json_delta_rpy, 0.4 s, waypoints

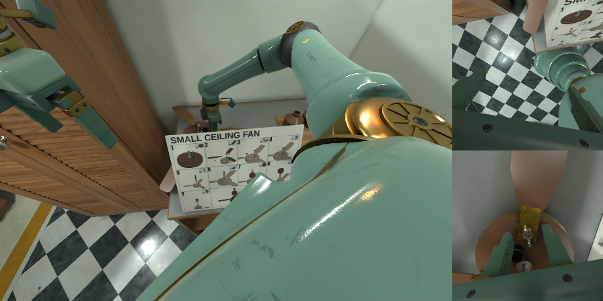R 488 -361 886, 0 0 -100, -92 40 0, 40. L 404 -4 1208, 0 0 -100, -89 -46 0, 110. Base. Head -46 54. Camera 106 -52 1396, 40 -42 -81, -72 -70 0

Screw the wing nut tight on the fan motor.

{"right": {"position": {"x": -1.7, "y": -0.6, "z": -0.5}, "rotation": {"roll": 0.1, "pitch": 0.1, "yaw": 34.6}}, "left": {"position": {"x": -0.1, "y": 0.0, "z": -0.1}}}
